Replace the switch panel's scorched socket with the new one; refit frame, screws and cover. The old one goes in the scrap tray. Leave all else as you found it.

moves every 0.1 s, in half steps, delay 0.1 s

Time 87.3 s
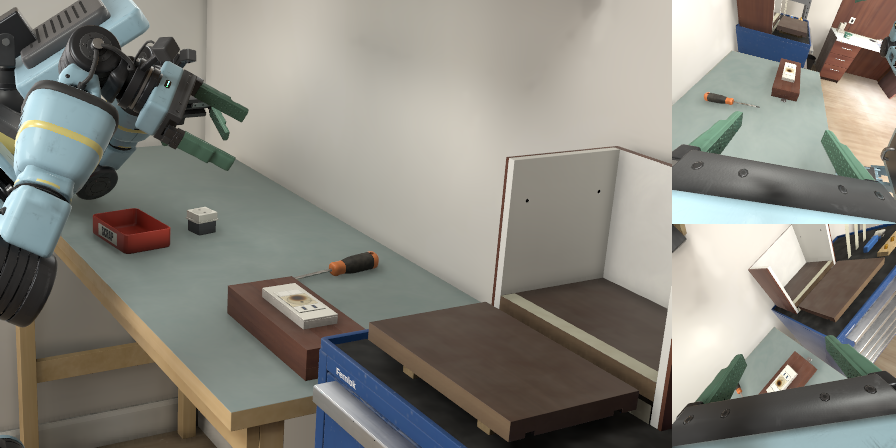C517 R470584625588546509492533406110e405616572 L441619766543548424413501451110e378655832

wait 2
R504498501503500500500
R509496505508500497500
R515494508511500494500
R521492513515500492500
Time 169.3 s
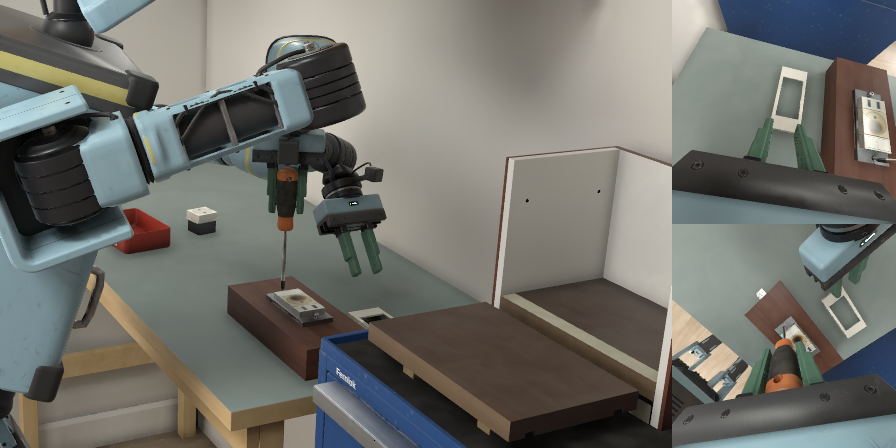C517 R485627683500600500600500501033e496560608 L520656697531577444412500452030e433617758

R501500498500620500500e489472501
R501500498500620500500
R501498498500618500500
R503500497500618500500
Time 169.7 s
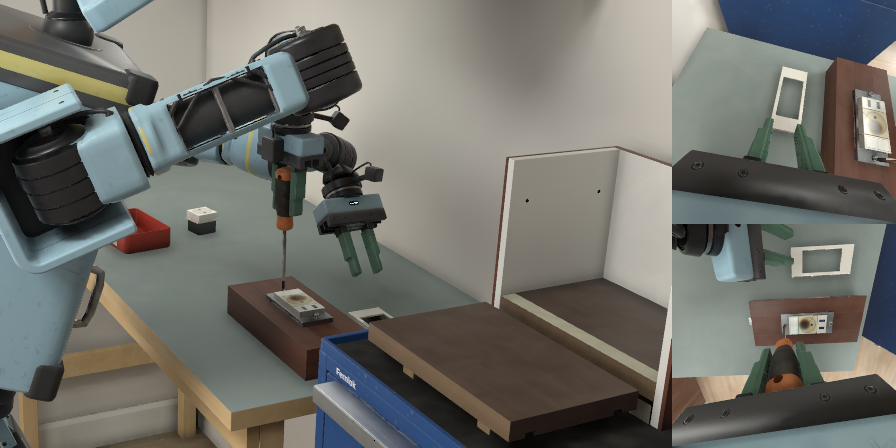C517 R486626683500600500554500416033e494555608 L520656697531577444412500452030e432617758

R501500496500620500500
R500500497500620500500e482466505
R498504499499608502500
R498510499500590500500
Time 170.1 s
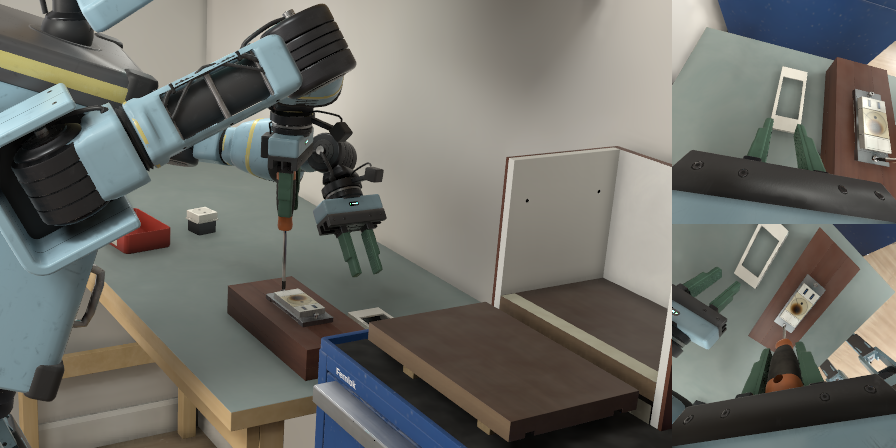C517 R486627682500600500469500405033e491549608 L520656697531577444412500452030e432617758

R498512499500540500500
R502506501500476500500
R502506501500424500500
R502506501500394500500
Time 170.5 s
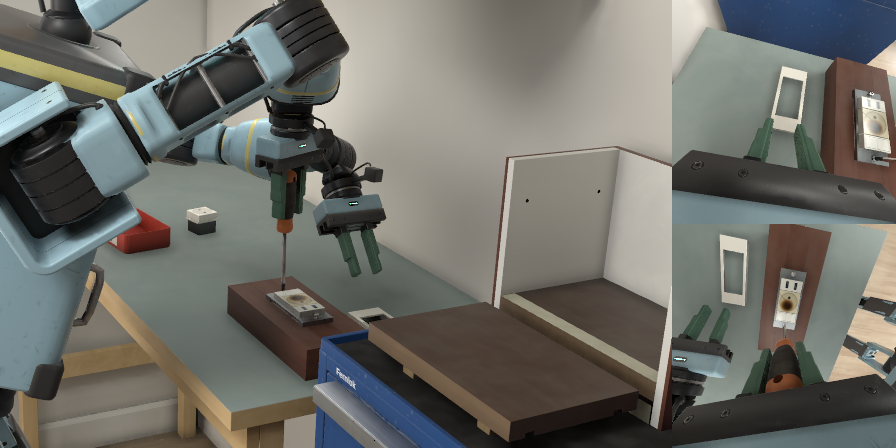C517 R486627682499600500438500422033e490547609 L520656696531577444412500452030e432617758

R502506501500382500500
R500506503500378500500
R500506503500378500500e513526498
R500506503502378501500
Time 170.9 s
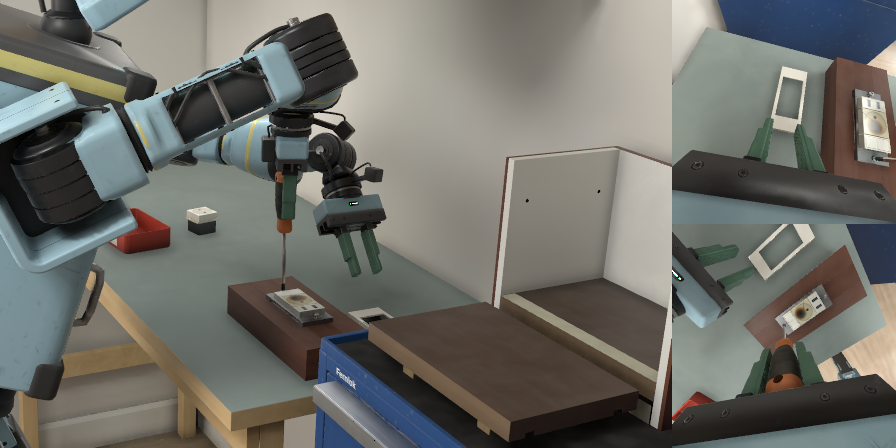C517 R486627682500600499521499402033e493554608 L520656696531577444412500452030e432617758

R499506502502378501500
R499506502502376501500
R499506502502376501500
R497504500502378501500e508520497
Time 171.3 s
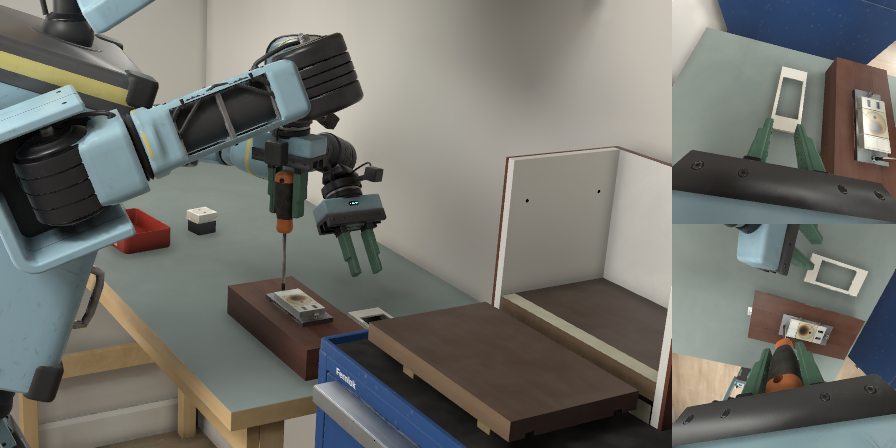C517 R486627683500600499584499445033e495559608 L520656697531577444412500452030e433617758

R497504500502378501500
R497504500502378501500
R497504500502378501500
R498504499500376503500
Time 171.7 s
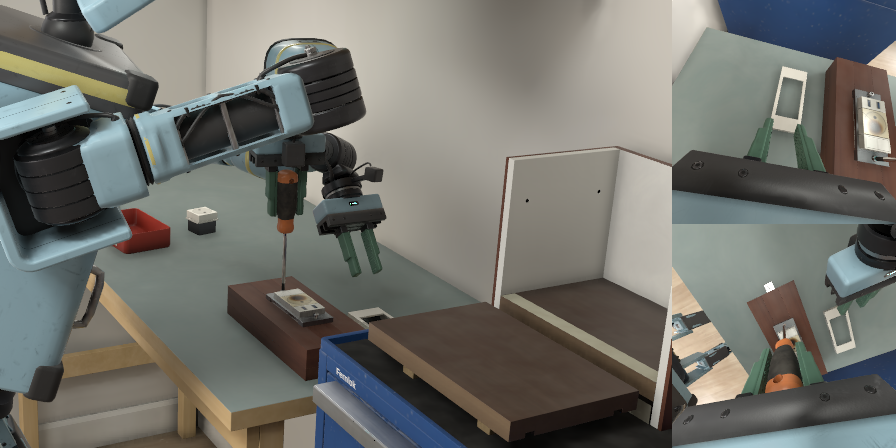C517 R485627683501600499591499541033e497563608 L520656697531577444412500452030e433617758

R498504499500376503500
R500504497500378503500e507518492
R500504497500378503500
R500506497502378501500
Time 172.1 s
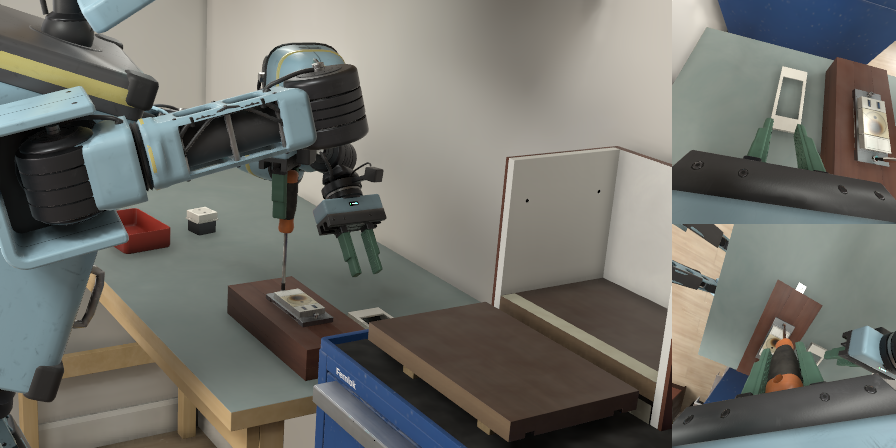C517 R485627683501600499535500594033e498567607 L520656697531577444412500452030e433617758

R500506497500380500500
R503506497499382502500
R503506497499390502500
R503504497500406503500e504510495
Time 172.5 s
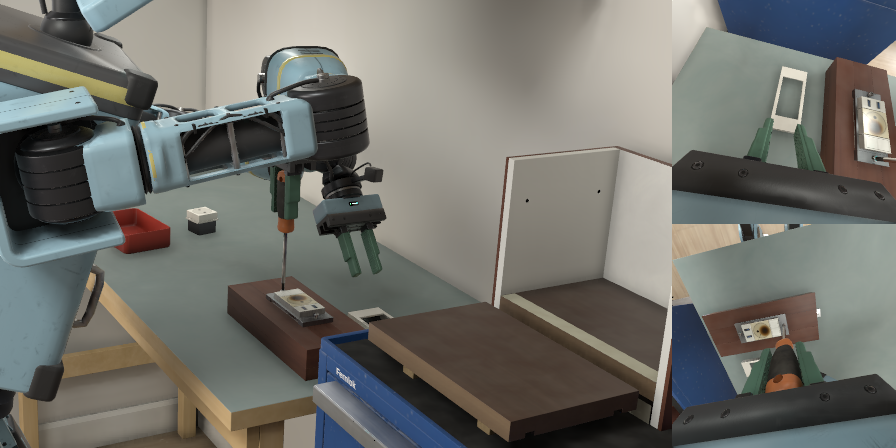C517 R485627682501600500440500580033e499571606 L520656696531577444412500452030e432617758

R501504498499434502500
R500506500499468502500
hold
hold
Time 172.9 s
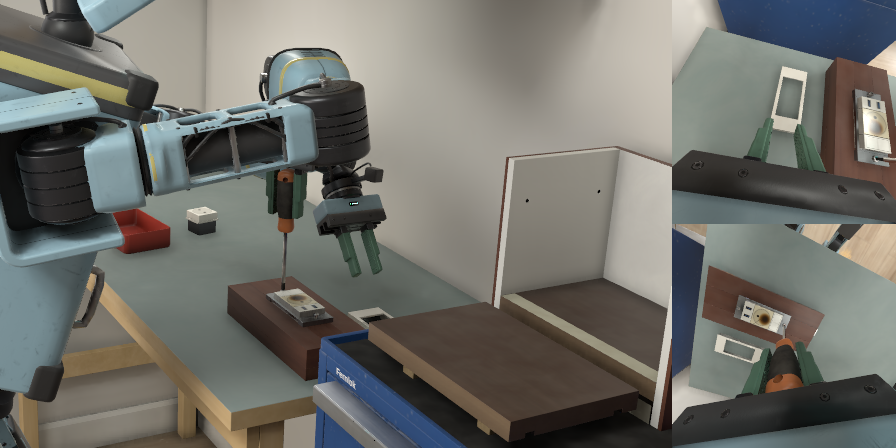C517 R485627682500600500410500543033e500572606 L520656696531577444412500452030e433617758

hold
R500498500500530500500
R500492500500566500500
R499490502500590500500
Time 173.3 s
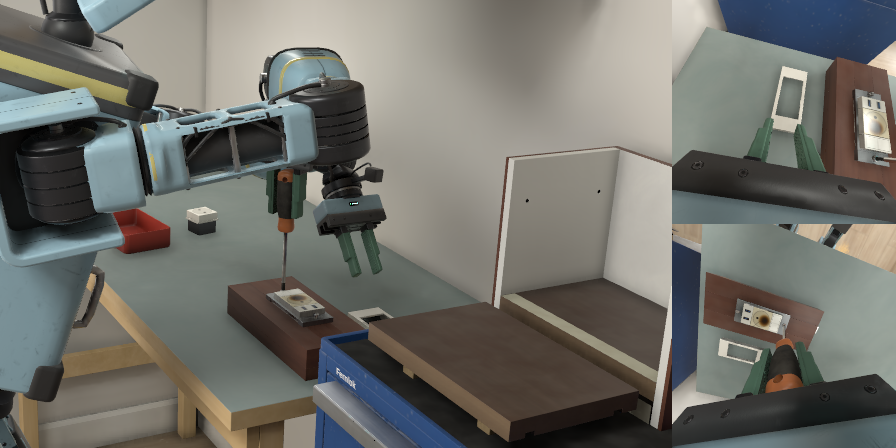C517 R485627682500600500418500557033e500572606 L520656697531577444412500452030e433617758

R499494502500606500500
R499500502500616500500e496482502
R499500502500618500500
R500498503500618500500
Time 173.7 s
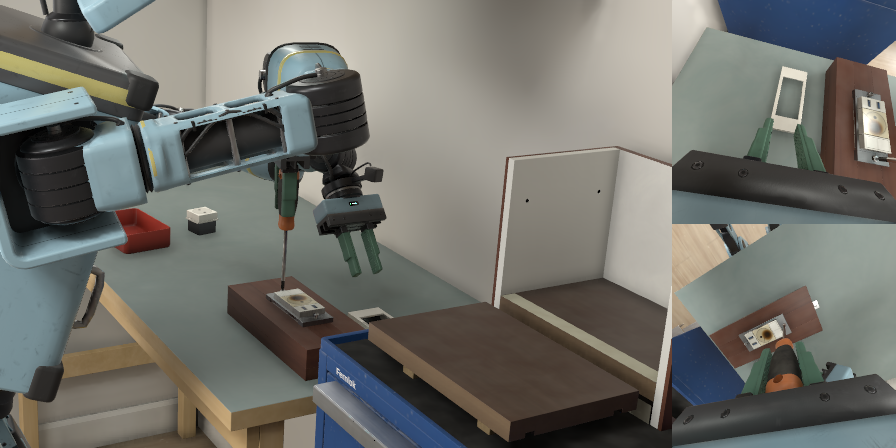C517 R485626682501600500484500599033e499569606 L520656697531577444412500452030e433617758

R500500503500620500500
R500500503501620498500e493478502
R502500501501620498500
R502500501500620500500
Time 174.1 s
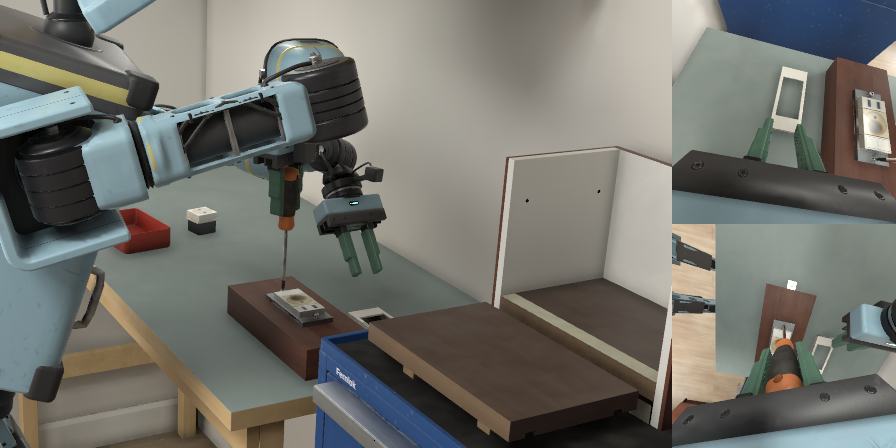C517 R485626683501600500558500582033e498565607 L520656697531577444412500452030e433617758

R502500501500620500500
R502500501500618500500e492478503
R503500500500620500500
R503500500500620500500
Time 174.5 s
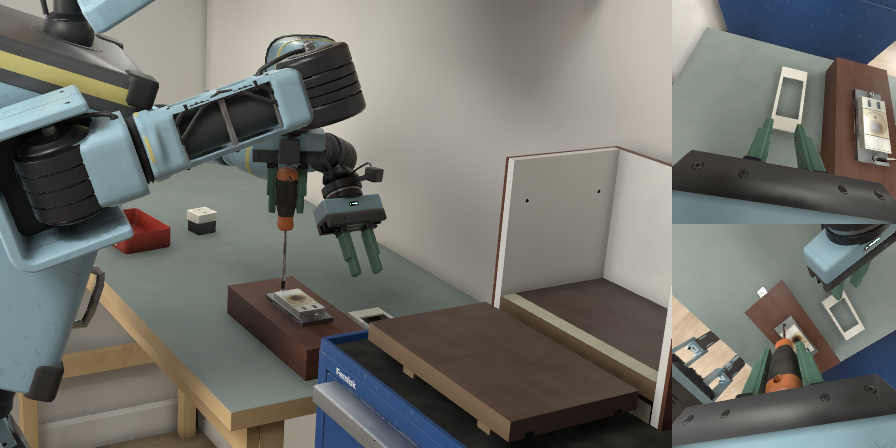C517 R485626683500600499600500495033e496561608 L520656697531577444412500452030e433617758

R503498500500620500500
R503498500500620500500e487470502
R501500498500620500500
R501500496498620499500
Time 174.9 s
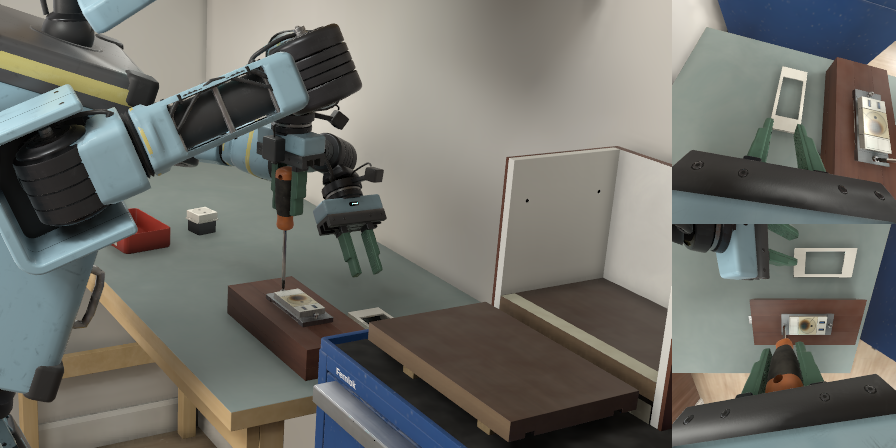C517 R486626683499600500567500426033e494556608 L520656696531577444412500452030e433617758

R501500496498618499500
R501498498500618500500
R501500498500618500500
R500506497500604500500e482472505
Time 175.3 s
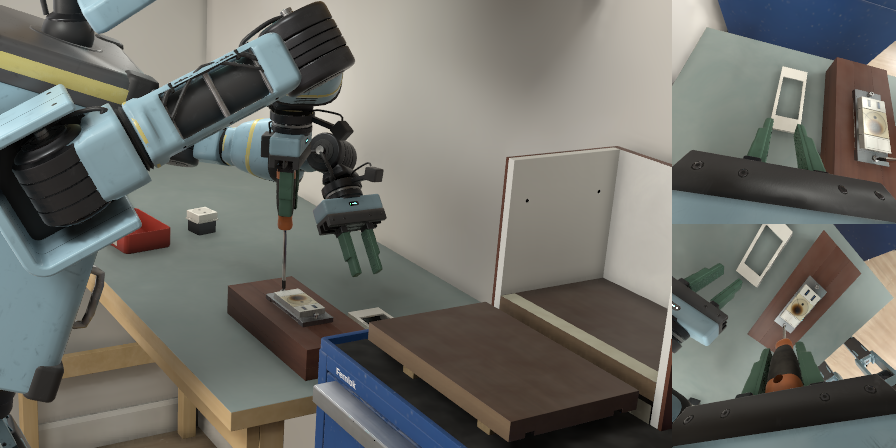C517 R486626682499600500473500404033e491550608 L520656697531577444412500452030e433617758

R497512497500580500500
R498510499500520500500
R502508501500458500500
R502506501500414500500
